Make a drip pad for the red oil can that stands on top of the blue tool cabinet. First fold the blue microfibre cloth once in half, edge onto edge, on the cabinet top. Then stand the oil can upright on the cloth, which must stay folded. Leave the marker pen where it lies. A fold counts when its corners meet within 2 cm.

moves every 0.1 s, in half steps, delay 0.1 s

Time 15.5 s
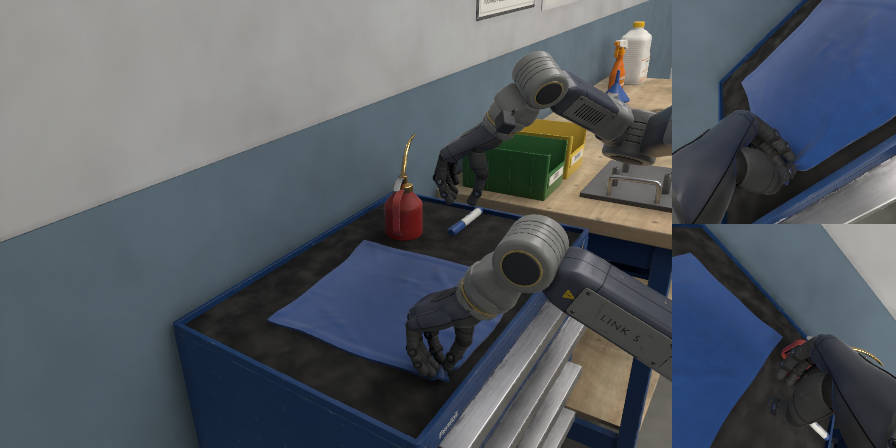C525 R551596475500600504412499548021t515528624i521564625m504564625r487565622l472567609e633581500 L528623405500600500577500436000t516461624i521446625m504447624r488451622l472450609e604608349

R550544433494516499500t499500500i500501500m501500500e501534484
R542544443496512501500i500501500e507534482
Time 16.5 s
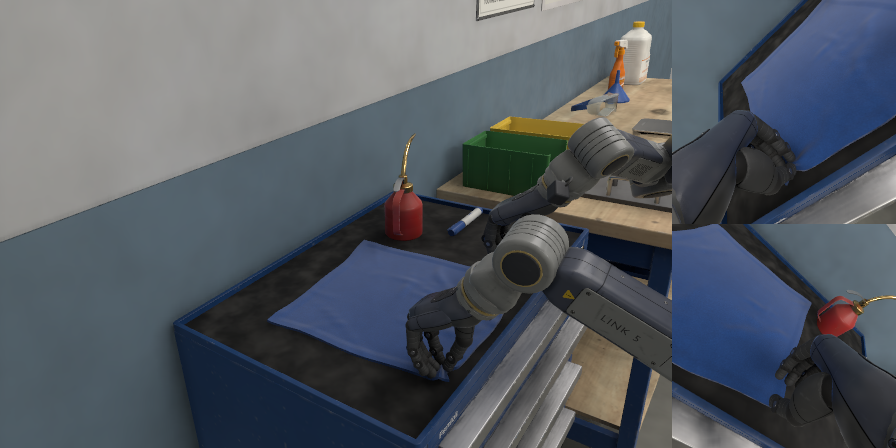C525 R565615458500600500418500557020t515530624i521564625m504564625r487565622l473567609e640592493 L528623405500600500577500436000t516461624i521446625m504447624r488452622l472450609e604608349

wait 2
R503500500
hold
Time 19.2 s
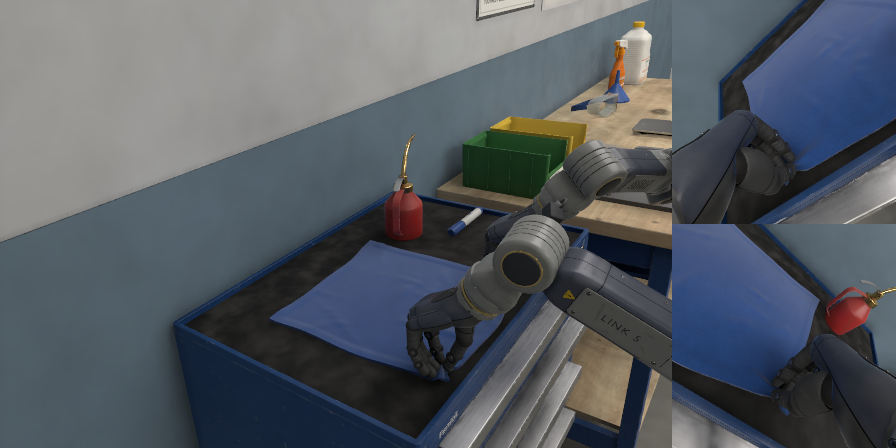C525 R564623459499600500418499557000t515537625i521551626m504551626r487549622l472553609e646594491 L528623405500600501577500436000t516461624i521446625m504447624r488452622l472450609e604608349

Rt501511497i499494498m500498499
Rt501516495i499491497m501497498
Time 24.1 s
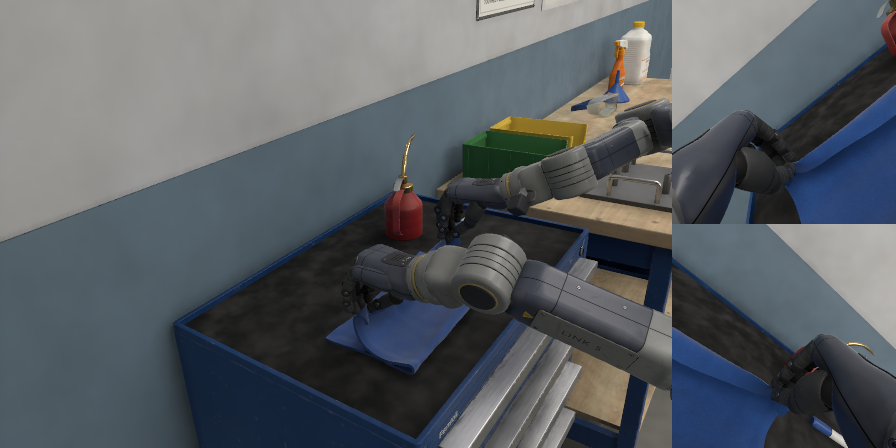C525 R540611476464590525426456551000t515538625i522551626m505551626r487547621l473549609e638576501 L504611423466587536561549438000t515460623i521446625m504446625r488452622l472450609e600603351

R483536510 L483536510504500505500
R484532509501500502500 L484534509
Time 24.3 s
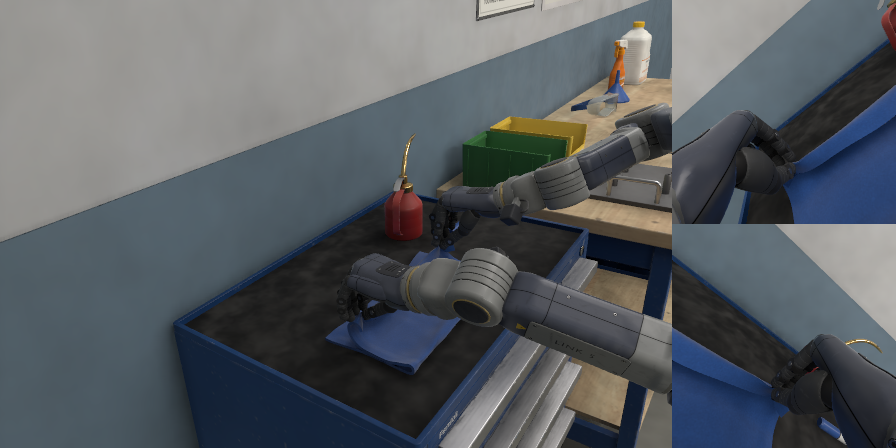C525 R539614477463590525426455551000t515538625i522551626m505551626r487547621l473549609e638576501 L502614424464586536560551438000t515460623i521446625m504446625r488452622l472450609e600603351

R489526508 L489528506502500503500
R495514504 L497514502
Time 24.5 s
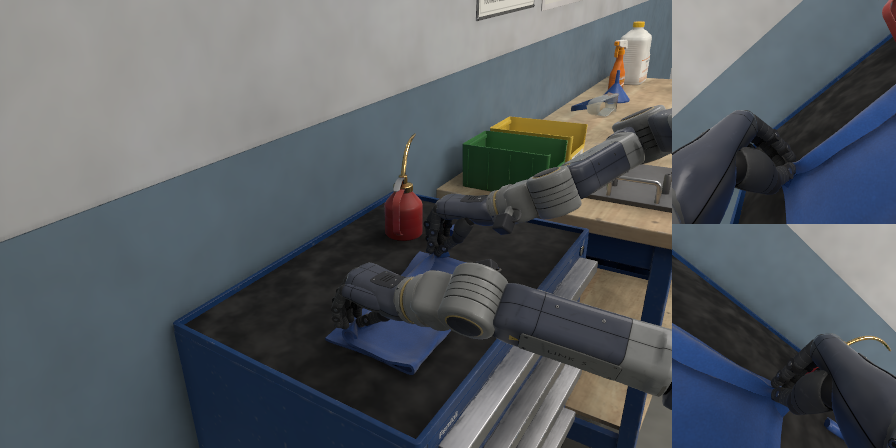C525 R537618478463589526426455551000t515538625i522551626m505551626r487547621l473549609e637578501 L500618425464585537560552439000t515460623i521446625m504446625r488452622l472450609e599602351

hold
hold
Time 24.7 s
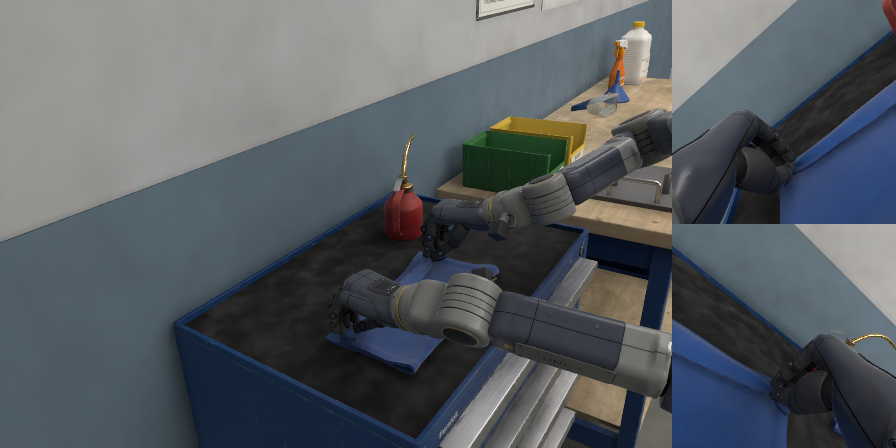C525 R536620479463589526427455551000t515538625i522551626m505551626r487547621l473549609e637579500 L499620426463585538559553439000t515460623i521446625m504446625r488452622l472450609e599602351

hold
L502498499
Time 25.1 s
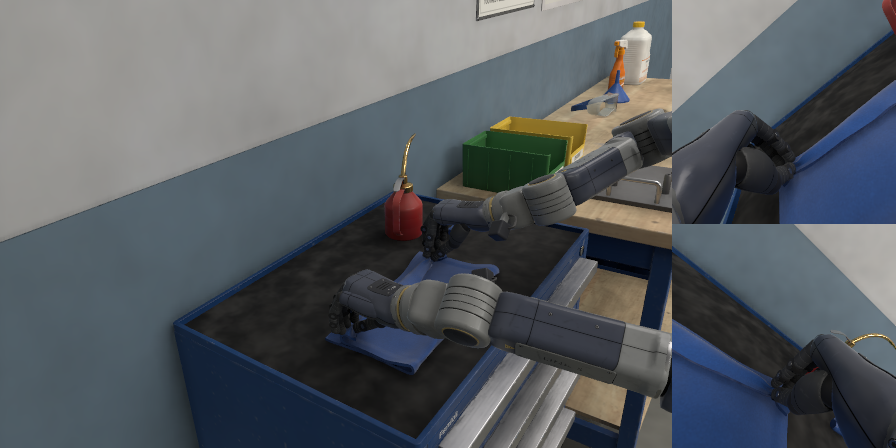C525 R536620479463589526427455551000t515538625i522551626m505551626r487547621l473549609e637579500 L499620426463585538559553439000t515460623i521446625m504446625r488452622l472450609e599602351

Rt500494499i499509501m499511500r499515500l498514500 Lt500508501i500492500m500491501r500488500l499485501
Rt500491500i500513501m500512500r500512500l500516500 Lt500510501i500490500m500490500r500485501l500489500
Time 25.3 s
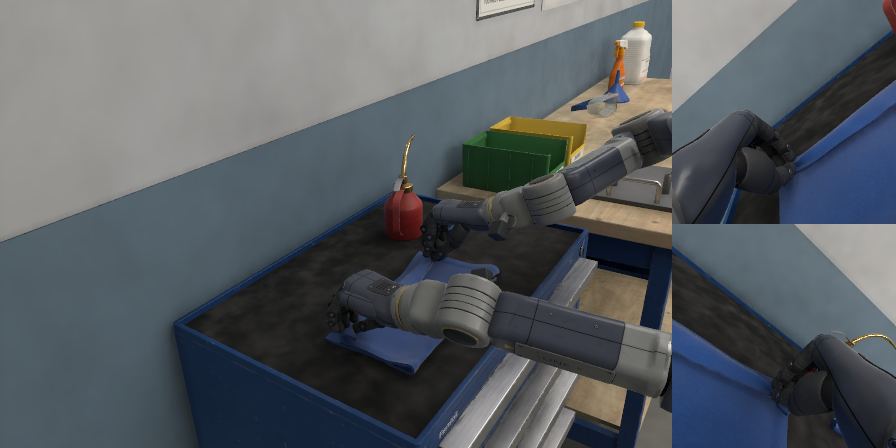C525 R536620479463589526427455551000t514538625i521551626m504553625r487552622l472552609e637579500 L499620426463585538559553439001t515461623i521445625m504444625r488447622l472446609e599602351

Rt501491500i500516500m500509500r501508499l501511500 Lt500509501i500491500r500491500
Rt500495500i500509498r501505500l501506500 Li500496500r500495500l501496499
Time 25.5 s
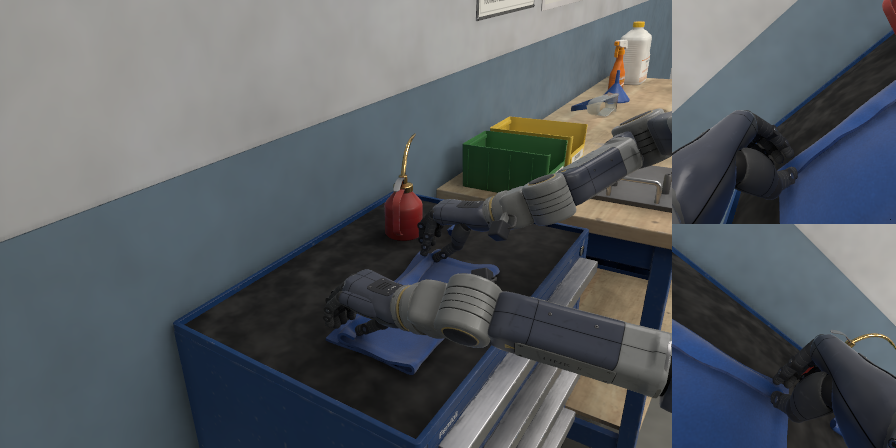C525 R536620479463589526427455551013t515532625i521559627m504562625r487561622l472564609e637579500 L499620426463585538559553439015t515468624i521438625m504437625r488438622l472437610e599602351

Ri500503498
hold
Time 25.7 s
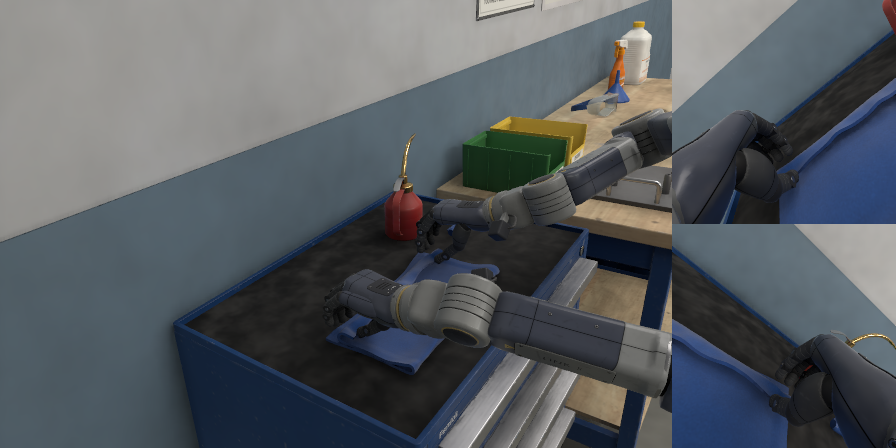C525 R536620479463589526427455551020t515530624i521565625m504564625r488564621l472567609e637579500 L499620426463585538559553439020t515470624i521436625m504436625r487435622l472434609e599602351

Ri500499500
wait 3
R505488496 L506488498499500498500
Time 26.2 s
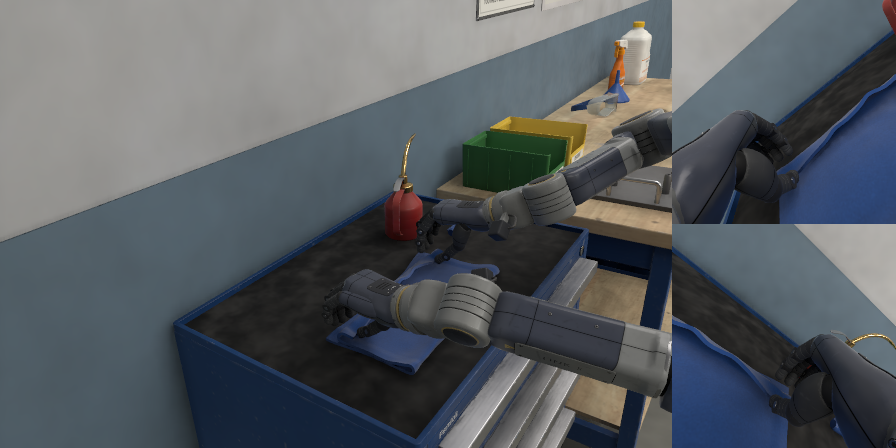C525 R536620479463589526427455551020t515529624i521564625m504564625r488565621l472567609e637579500 L499620426463585538559553439020t515470624i521436625m504436625r487435622l472434609e599602351

R509470496501500502500 L508470497496500495500
R514456492 L512452493494500495500
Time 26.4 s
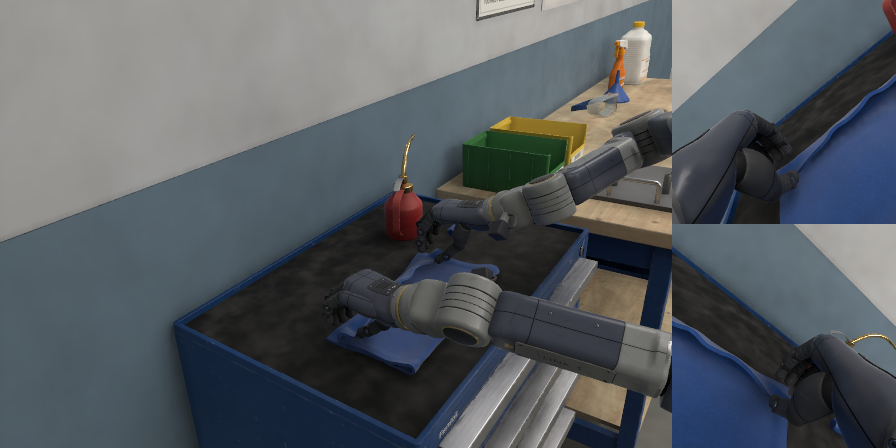C525 R536619479463589526427455551020t515529624i521564625m504564625r488565621l472567609e637579500 L499619426463585537559552439020t515470624i521436625m504436625r487435622l472434609e599602352

R518446487e496474508 L517444490491500492500
R525438476496500495500e488464511 L530440483489498488500
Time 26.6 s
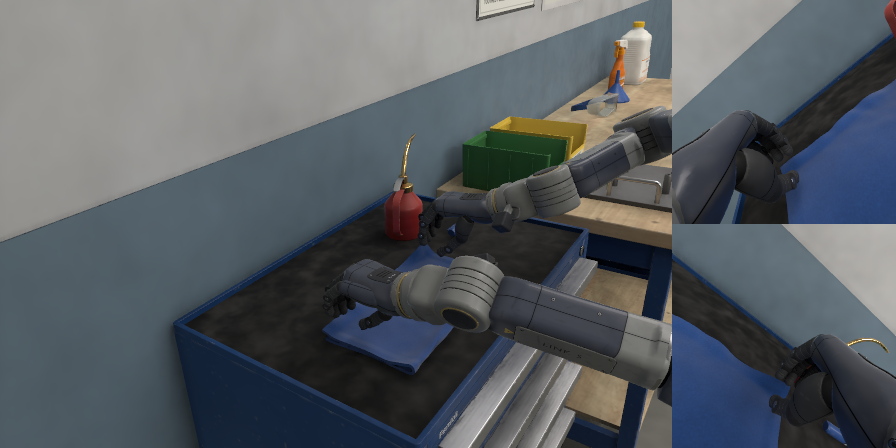C525 R537614478462589526427454550020t515529624i521564625m504564625r488565621l472567609e638577501 L500614425465587536560550438020t515471624i521436625m504436625r487435622l472434609e598601352

R535432466492500489500e487462512 L545432476488496487500
R544432459491500484500e481462512 L555430474488494487500
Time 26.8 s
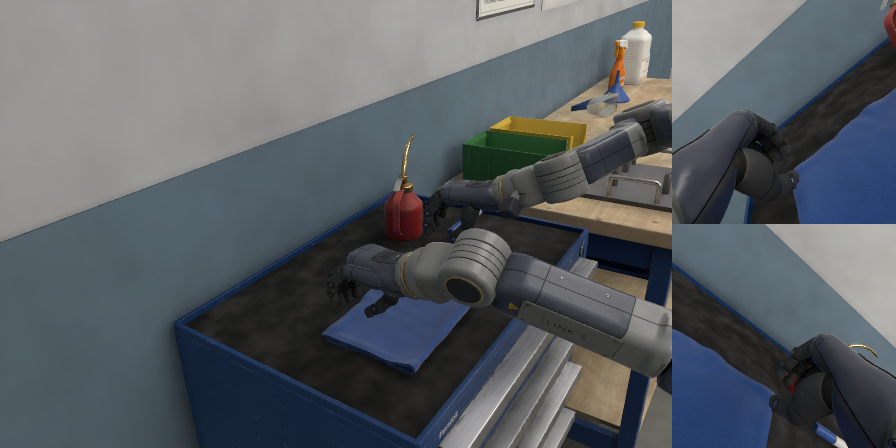C525 R539608476463590525426456551020t515529624i521564625m504564625r488565621l472567609e637573502 L503608424469589532563545436020t515471624i521436625m504436625r487435622l472434609e597600352

R546432458491500484500e474462509 L557432472488494487500
R540444463492500486500e473466508 L548442477489496488500
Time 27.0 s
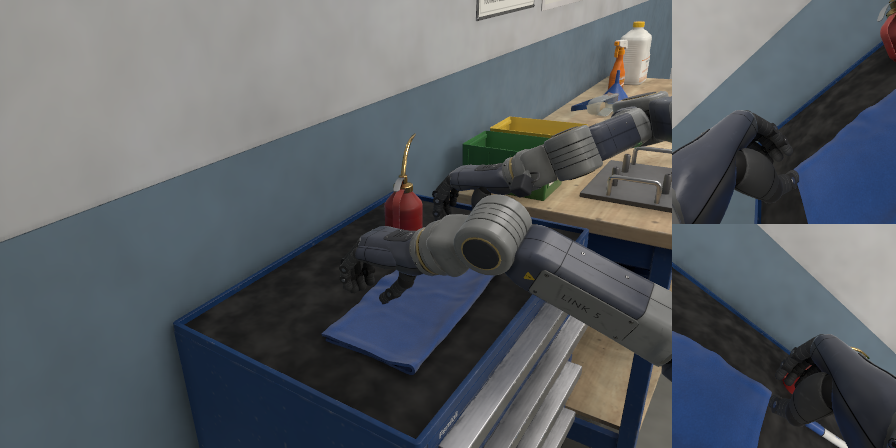C525 R544601472468592522424462553020t515529624i521564625m504564625r488565621l472567609e636569503 L509601421472592527566539436020t515471624i521436625m504435625r487435622l472434609e597600353

R530460473493500490500 L535458484490498490500
R517476482495500494500 L523476490
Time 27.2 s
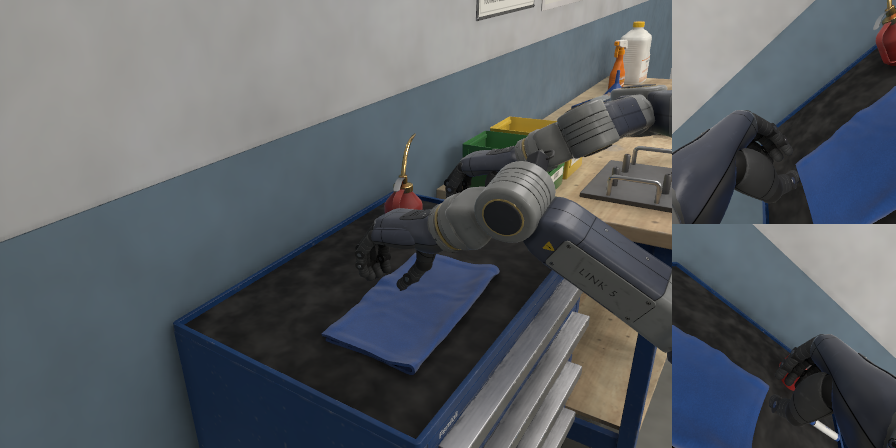C525 R549593467474595518422468554020t515529624i521564625m504564625r488565621l472567609e632564504 L515593417476595522569532436020t515471624i521436625m504436625r487435622l472434609e596598354

R507488492 L510488497498500497500
hold
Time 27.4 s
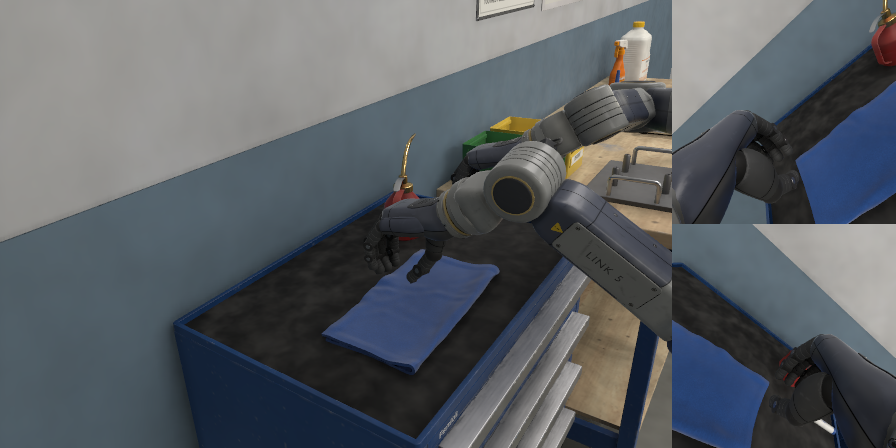C525 R550592466475595517421470554020t515529624i521564625m504564625r488565621l472567609e632564504 L517592417478595520570530435020t515471624i521436625m504436625r487435622l472434609e596598354

hold
hold
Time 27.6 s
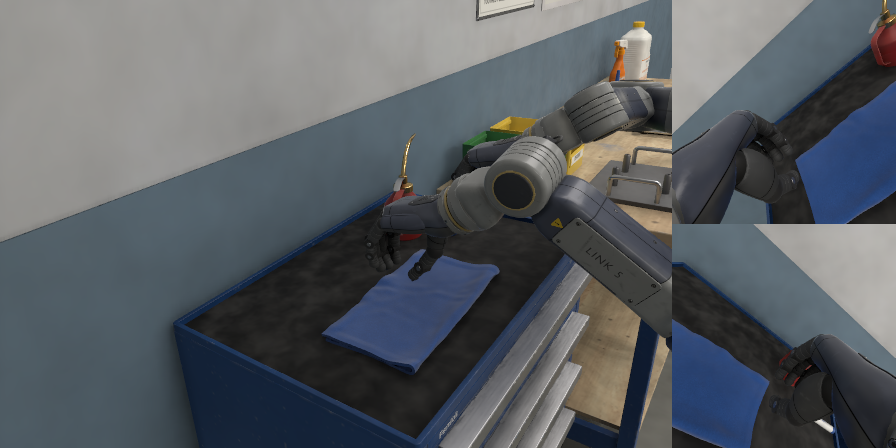C525 R551591466476596517421471554020t515529624i521564625m504564625r488565621l472567609e631564504 L517591417479596520570529435020t515471624i521436625m504436625r487435622l472434609e596597354

R494492515499496496500t500492500i500509500m500509500r500509500l500508500 L506494481500498500500
R482484536501492492500t500483500i500517500m500515500r500515500l500515500 L510488463499494498500
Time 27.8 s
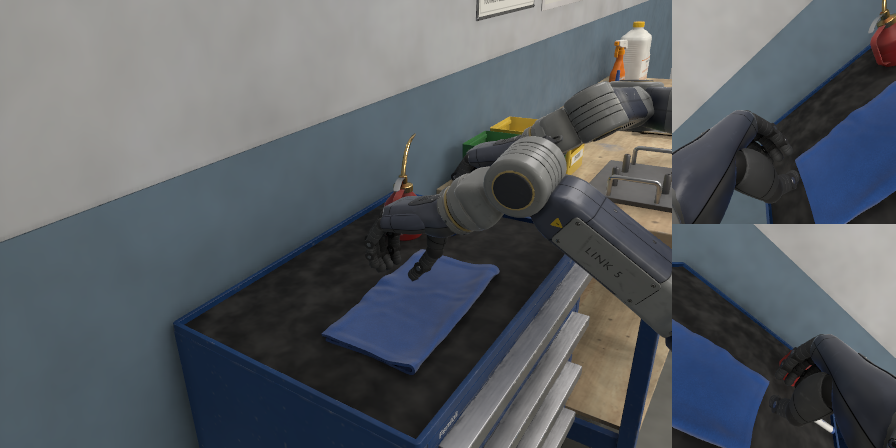C525 R551591466476596517421471554020t515529624i521564625m504564625r488565621l472567609e631564504 L517591417479596520570529435020t515471624i521436625m504436625r487435622l472434609e596597354

R470474560502488489500t500479500i500521500m500520500r500520500l500518500e532474503 L514482442498492497500
R462466576499482486500m500515500l501512500e531468502 L516478428496490495500
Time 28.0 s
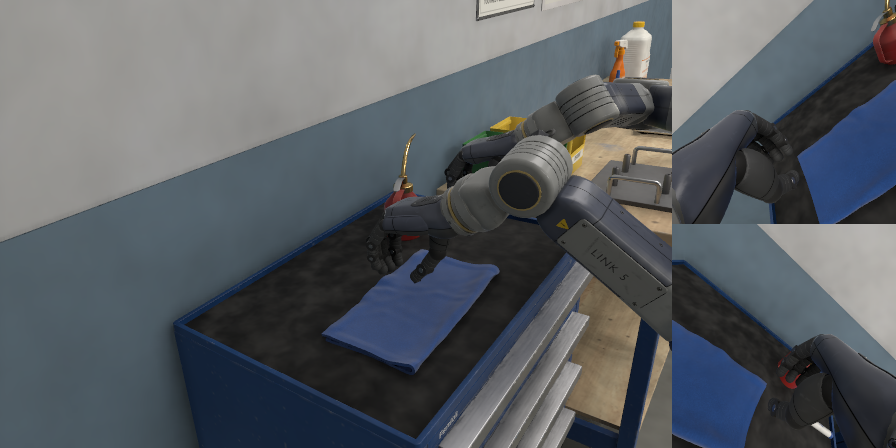C525 R548590471480597516418474551043t515518625i521576626m504575625r488576622l472578610e636560505 L518590412479596519572528437020t515471624i521436625m504435625r487435622l472434609e596599352

R456464588500480483500r500508500e520468503 L518476417495488494500
R453466590501480484500l500503499e502470503 L519474411495488494500
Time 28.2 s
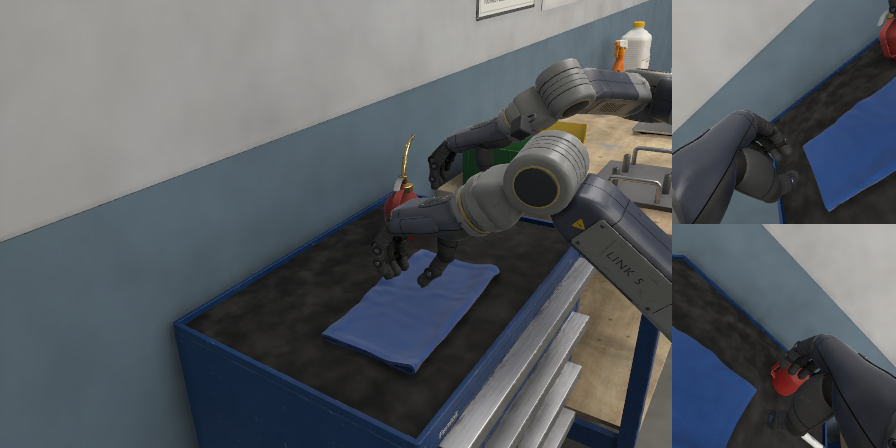C525 R543586480485598514413480545063t515508624i521586625m504585625r488585622l472587610e638557505 L519587403480597517575526440020t515471624i521436625m504435625r487435622l472434609e596599350

R451468592502480483500 L519472408495486494500
R451470592501478482500 L519472411495486494500
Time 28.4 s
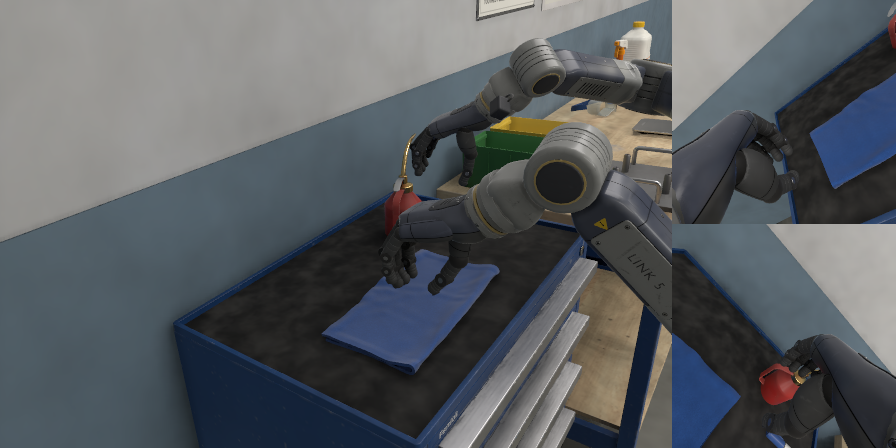C525 R538583490490599514409486538065t515507624i521587625m504587625r488587622l473588609e636554505 L521585393481597514579523443020t515471624i521436625m504436625r487435622l472434609e594600347

R453474588501480484500l500501500 L518474417495488494500
R458480581502482486500e453480498 L516478428495490494500e490490487
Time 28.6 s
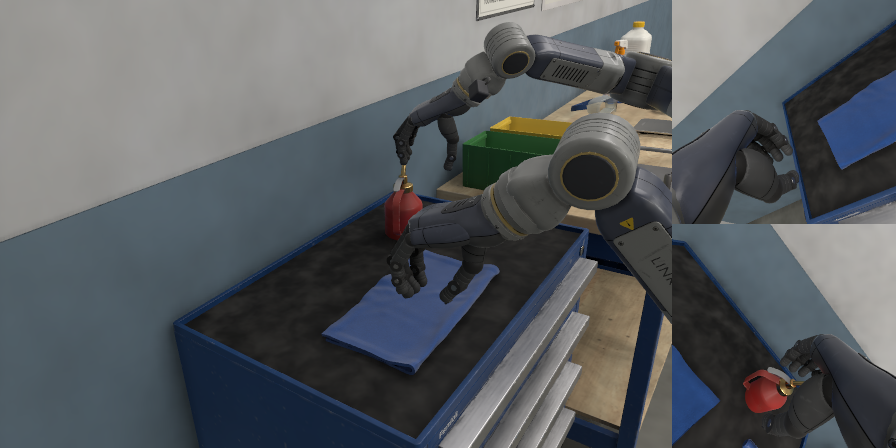C525 R534580498495599513406491532065t515507624i521587625m504587625r488587622l472589609e634552505 L523583386482598512582522446020t515471624i521436625m504436625r487435622l472434609e594600346

R470486563502486489500e460482497 L514482445496492495500e495492496
R481490542501490492500 L510488463498494497500e492492493
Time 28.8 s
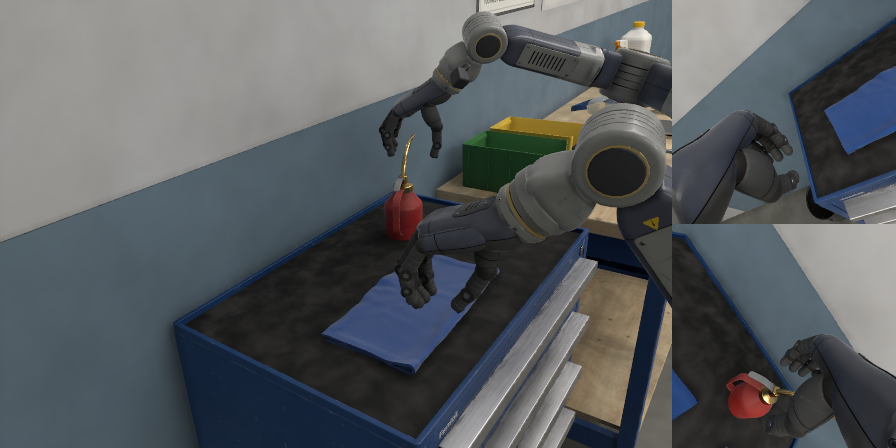C525 R528578509501599513403498524065t515507624i521587625m504587625r488587622l472589609e627549505 L524580377484598510585519450020t515471624i521436625m504436625r487435622l472434609e593599344

R493494520 L507492480
L504496492
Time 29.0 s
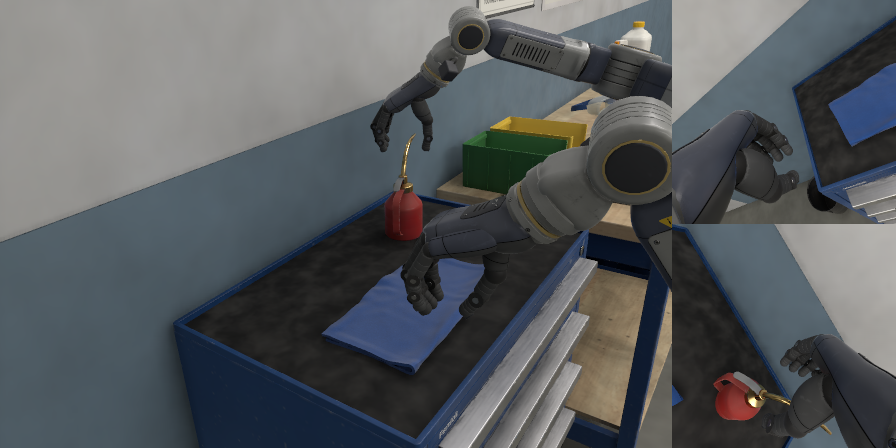C525 R527577512503599513402500522065t515507624i521587625m504587625r488587622l472589609e625549505 L525579374485598509585518451020t515471624i521436625m504436625r487435622l472434609e592599344

hold
hold
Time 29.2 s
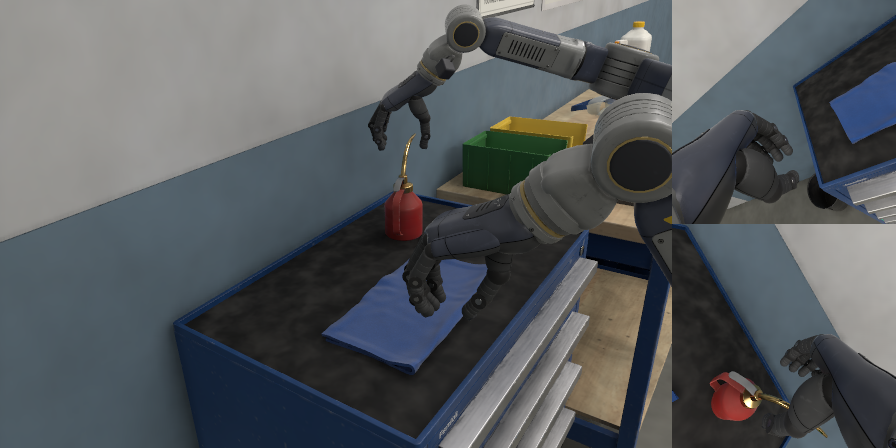C525 R526577513503599513402500521065t515507624i521587625m504587625r488587622l472589609e625549505 L525579373485599509586517451020t515471624i521436625m504436625r487435622l472434609e592598343

R503498498
hold
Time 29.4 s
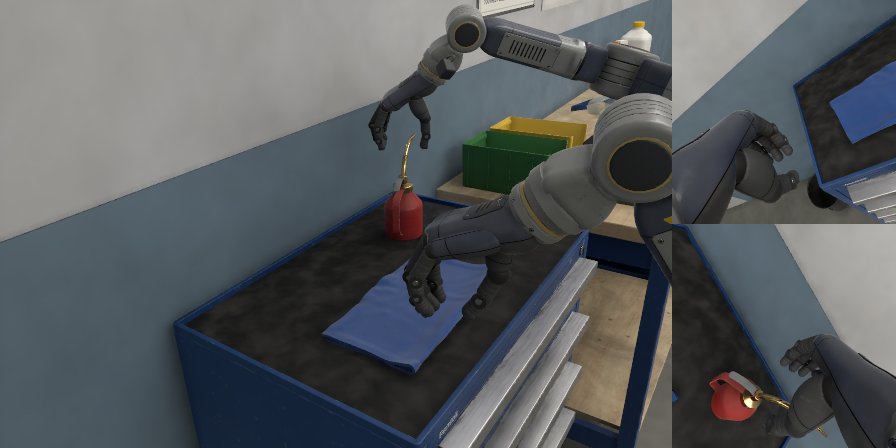C525 R526577513503599513402500521065t515507624i521587625m504587625r488587622l472589609e625549505 L525579373485599509586517451020t515471624i521436625m504436625r487435622l472434609e592598343

hold
R503496498
L503498498
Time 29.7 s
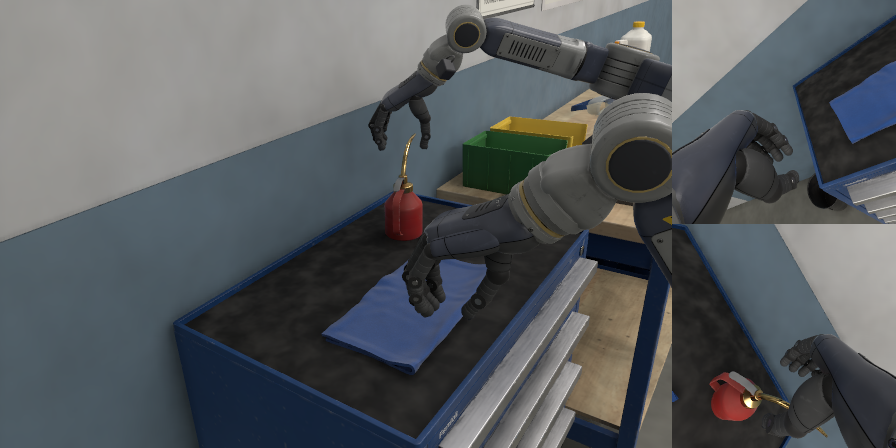C525 R526577513503599513402500521065t515507624i521587625m504587625r488587622l472589609e625549505 L525579373485599508586517451020t515471624i521436625m504435625r487435622l472434609e592598343

hold
R503498498
hold
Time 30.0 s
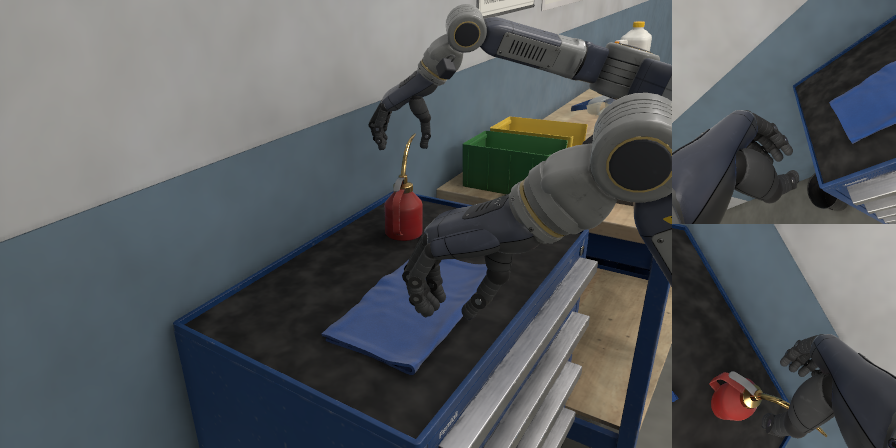C525 R526577513503599514402500521065t515507624i521587625m504587625r488587622l472589609e625548505 L525579373485599508586517451020t515471624i521436625m504436625r487435622l472434609e592598343

R503508498500502500500
R503528500500506500500
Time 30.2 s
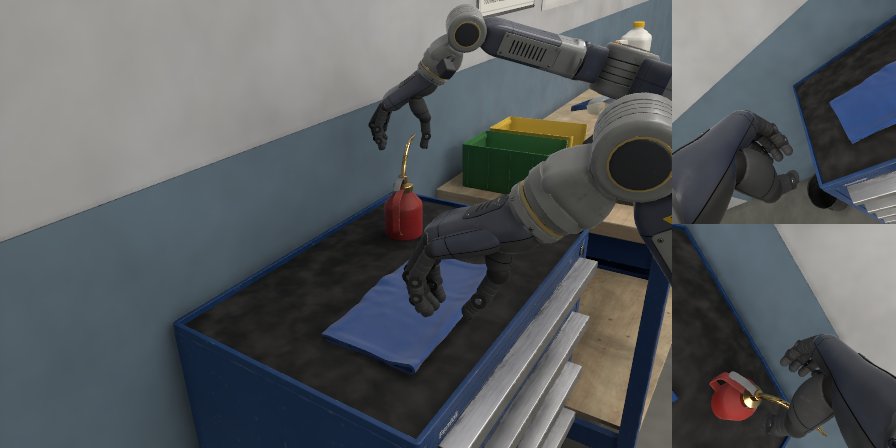C525 R526577513503599514402500522065t515507624i521587625m504587625r488587622l472589609e625548505 L525579373485599509586517451020t515471624i521436625m504435625r487435622l472434609e592598343

R504546505500512500500
R504560505501514502500
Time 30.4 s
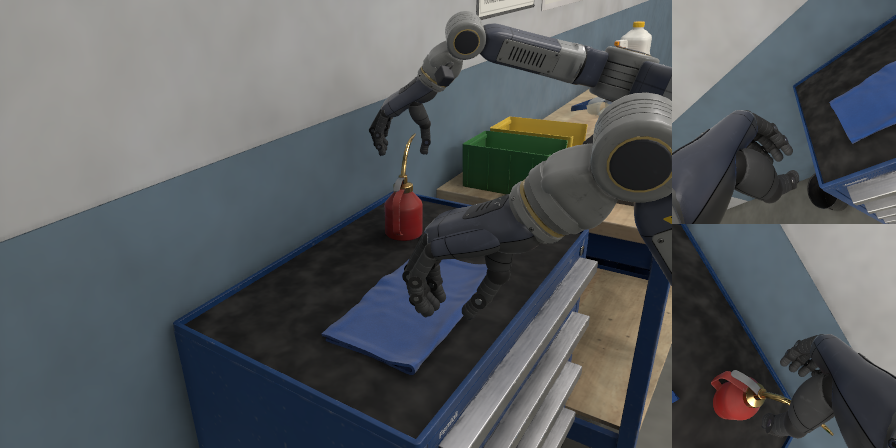C525 R526583514504599513403500526065t515507624i521587625m504587625r488587622l472589609e625551505 L525579373485599509586517451020t515471624i521436625m504436625r487435622l472434609e592598343

R504562502501512502500e507526500
R503556500500506500500
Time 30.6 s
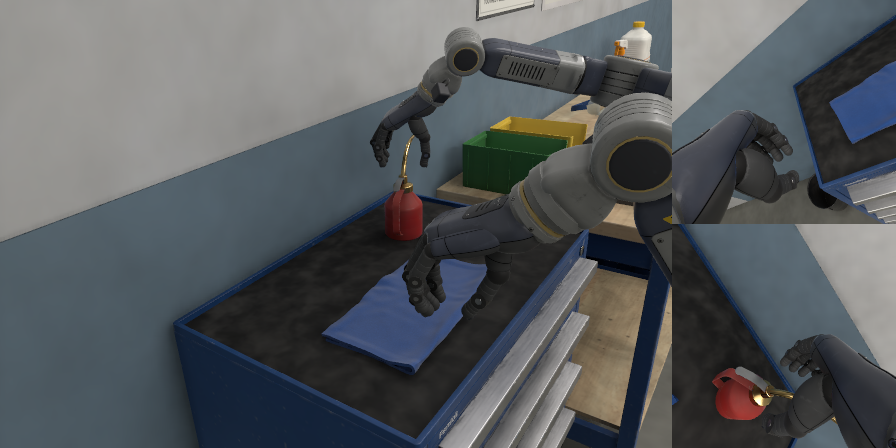C525 R526589514504599513405500530065t515507624i521587625m504587625r488587622l472589609e626553505 L525579373485599508586517451020t515471624i521436625m504436625r487435622l472434609e592598343

R504548499
R503542498
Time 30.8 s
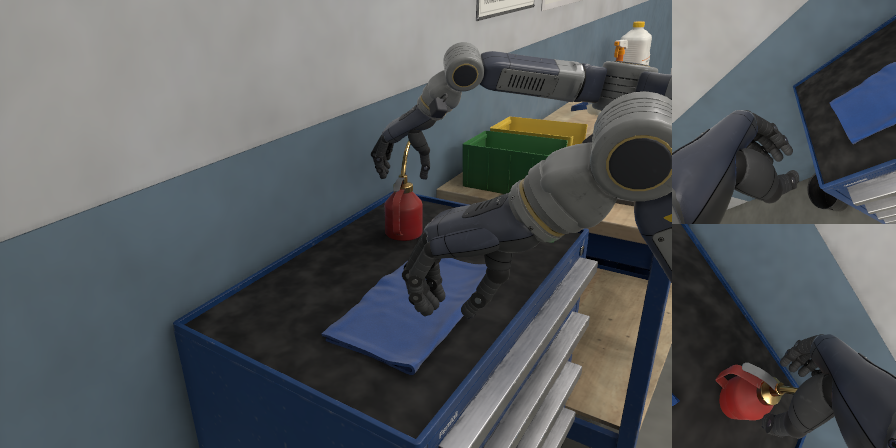C525 R527596514505599513405500531065t515507624i521587625m504587625r488587622l472589609e627557505 L525579373485599509586517451020t515471624i521436625m504436625r487435622l472434609e593598343

R502526499
hold
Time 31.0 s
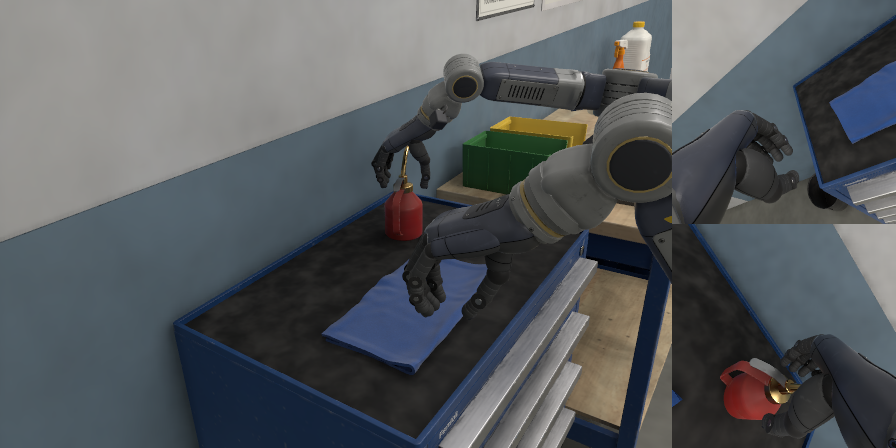C525 R526599514505599513405500531065t515507624i521587625m504587625r488587622l472589609e627559505 L525579373485599509586517451020t515471624i521436625m504436625r487435622l472434609e592598343

R503500498
hold
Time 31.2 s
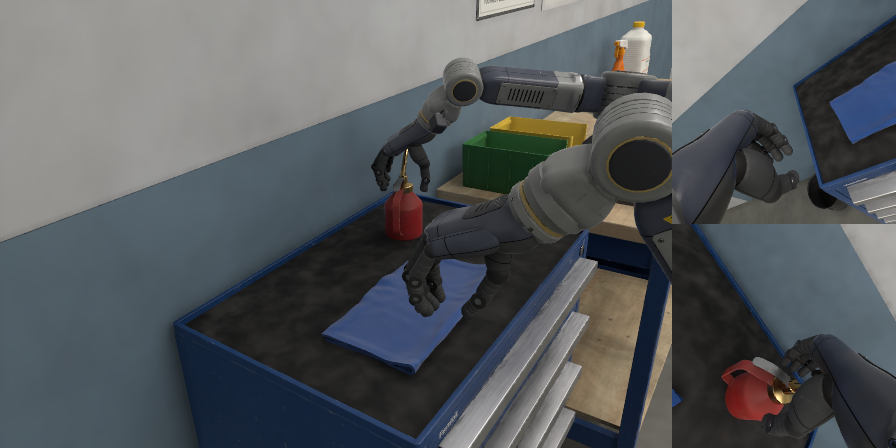C525 R526600514505599513405500531065t515507624i521587625m504587625r488587622l472589609e627560505 L525579373485599509586517451020t515471624i521436625m504436625r487435622l472434609e592598343

hold
Rt500509500i500492500m500492500r500492500l500491500
Rt500512500i500488500m500488500r500488500l500488500
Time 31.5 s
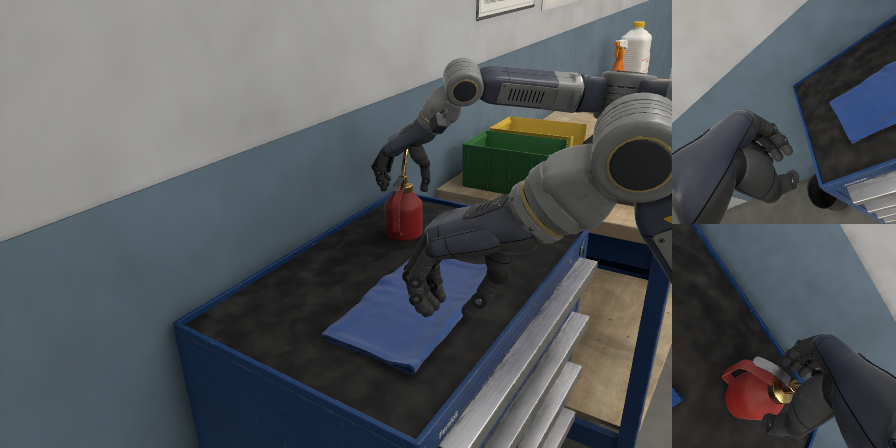C525 R527600514504599513405500531065t515507624i521587625m504587625r488587622l472589609e627560505 L525579373485599509586517451020t515471624i521436625m504436625r487435622l472434609e592598343

Rt500512500i500488500m500488500r500488500l500489500
Rt500510500i500488500m500488500r500488500l500489500
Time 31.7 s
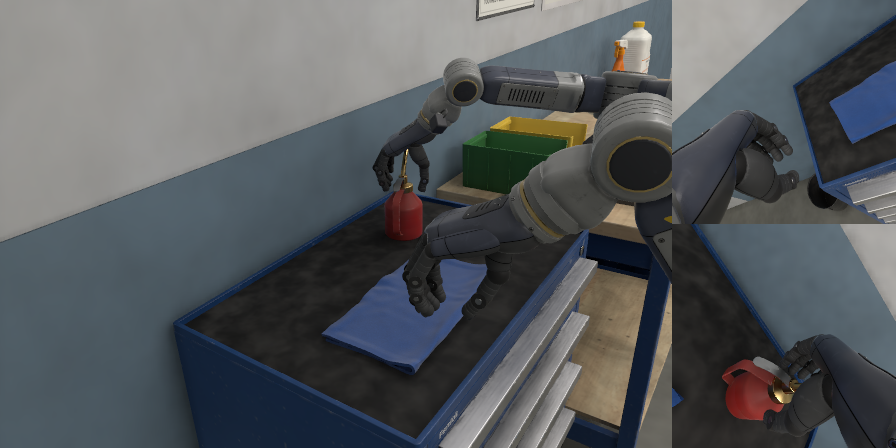C525 R527600514505599513405500531047t515515624i521578625m504578625r488578622l472579609e627560505 L525579373485599509586517451020t515471624i521436625m504436625r487435622l472434609e592598343

Rt500510500i500488500m500488500r500489500l500489500
Rt500510500i500495500m500501500r500495500l500496500
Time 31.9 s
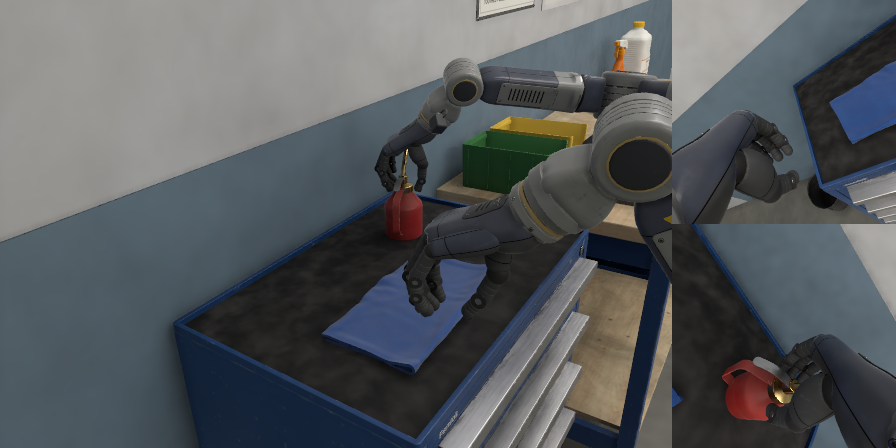C525 R526600514504599513405500531039t515520624i521573626m504574625r488573622l472575609e627560505 L525579373485599509586517451020t515471624i521436625m504436625r487435622l472434609e592598343

Rt501505499i500497499m500498499r500496500l500496500
Rt502519495i500491497m501494498
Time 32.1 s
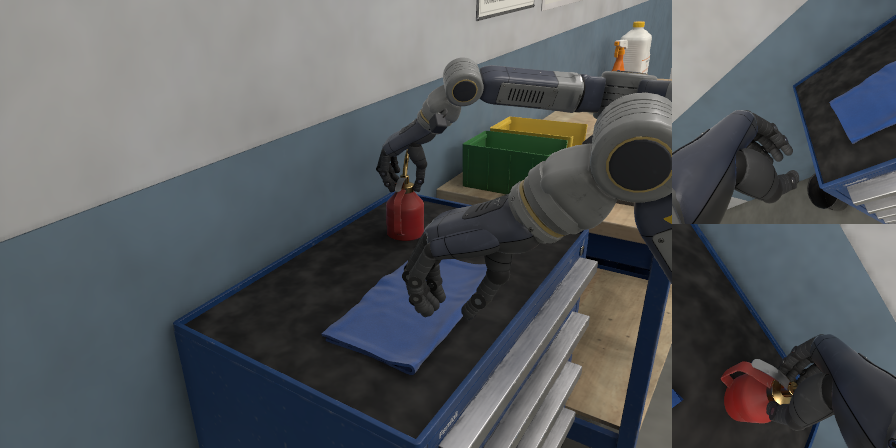C525 R526599514504599513405500531034t515521625i521569626m504571626r488567622l472569609e627560505 L525579373485599509586517451020t515471624i521436625m504436625r487435622l472434609e592598343

Rt503529490i499483495m501488497
R502498499t502524492i499486496m501491497
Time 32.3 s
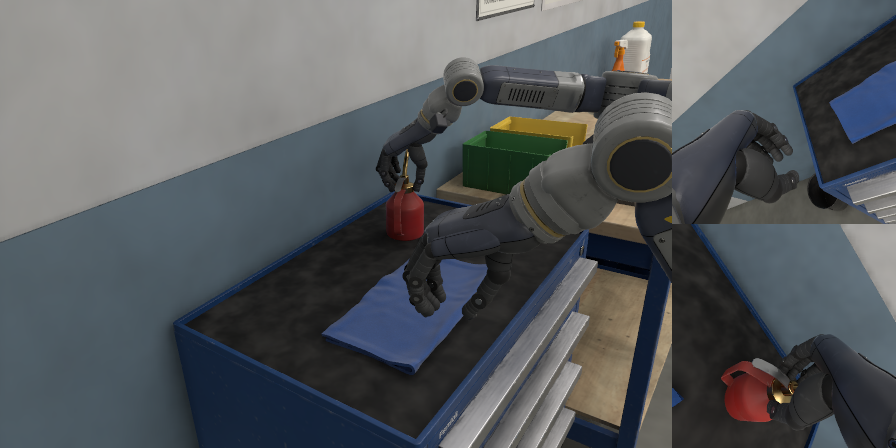C525 R527599514505599513405500531033t515523625i521569625m504572626r488566622l472567609e627560505 L525579373485599509586517451020t515471624i521436625m504436625r487435622l472434609e592598343

Rt502525492i499484496m500489497r500497500l500497500
hold
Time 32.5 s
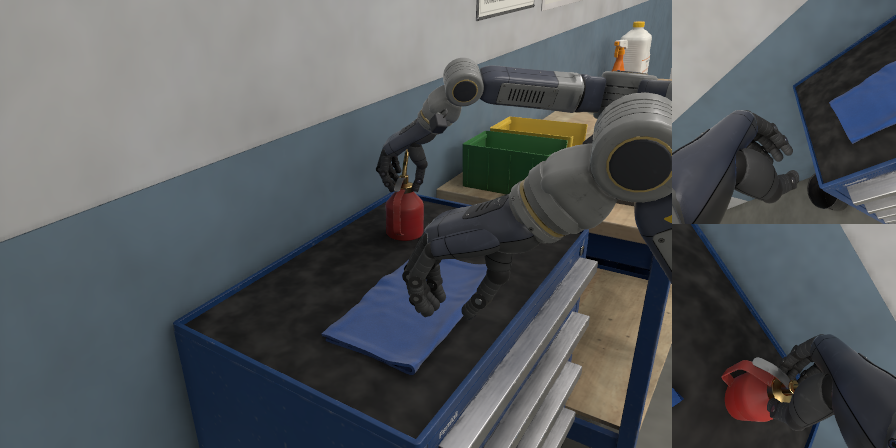C525 R527600514505599513405500531031t515524624i521569625m504572626r488565622l472567609e627560505 L525579373485599509586517451020t515471624i521436625m504436625r487435622l472434609e592598343

Rt502524493
hold
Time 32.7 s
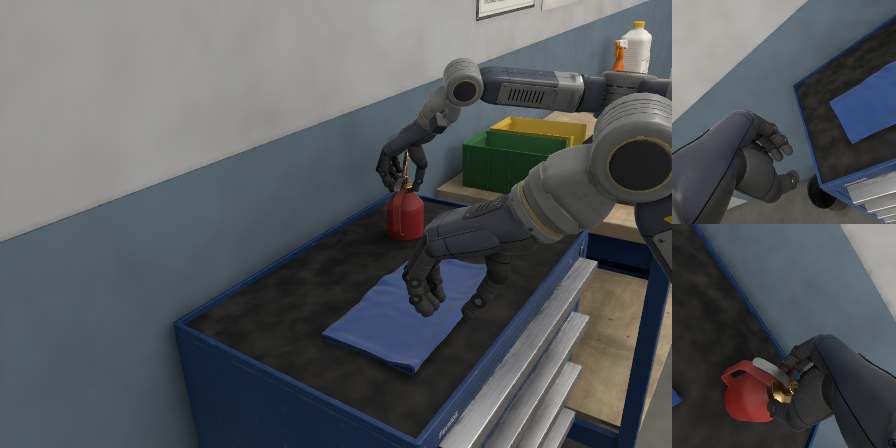C525 R526600514504599513405500531031t515524624i521569625m504571626r488563622l472564609e627560505 L525579373485599509586517451020t515471624i521436625m504435625r487435622l472434609e592598343

hold
R503478498
R504456495
